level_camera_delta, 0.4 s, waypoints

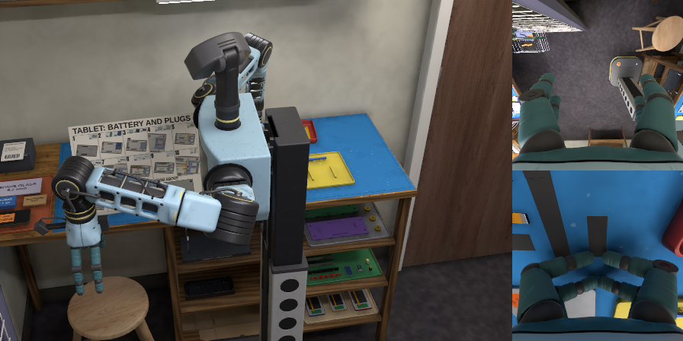R 1 1381 2015, 1 100 -5, 98 0 22, 9, tips 19 -12 109, 19 13 109, -19 6 107, -19 -6 108. L -335 937 959, 0 100 0, -16 0 99, 112, tips 19 66 131, 19 -66 131, -19 -66 131, -19 66 131. Base. Camera 2227, 0 59 81, 100 -1 0

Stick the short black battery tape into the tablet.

R500487501500500500491t500507496i500490494m500494496r500507496 L500499502 B500500500
